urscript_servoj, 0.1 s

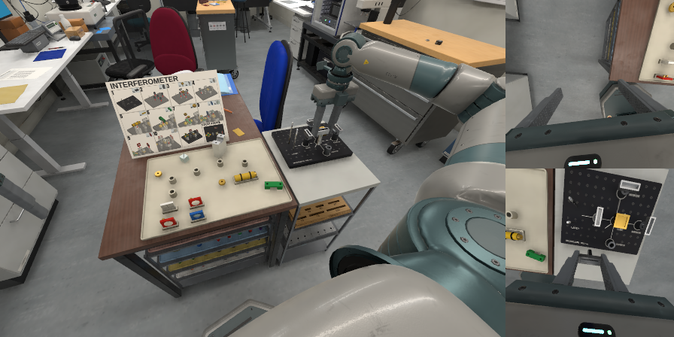R joints 84 80 -77 105 -89 96 -142, 494 -547 902, 0 1 -100, -24 -97 -1, 48. L joints 85 55 -71 109 92 -104 53, 561 330 937, 0 0 -100, -1 -100 0, 128. Torso joints 612. Camera 123 -41 1336, 58 -34 -74, -50 -86 0
servoj([1.4588, 1.4040, -1.3432, 1.8281, -1.5486, 1.6837, -2.4724]) # right
rq_move(160) # right
servoj([1.4761, 0.9656, -1.2435, 1.9101, 1.6004, -1.8213, 0.9331]) # left
rq_move(0) # left
set_torso([0.612])

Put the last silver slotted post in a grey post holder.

servoj([1.4428, 1.4450, -1.3351, 1.7268, -1.5703, 1.6781, -2.5989]) # right
rq_move(180) # right
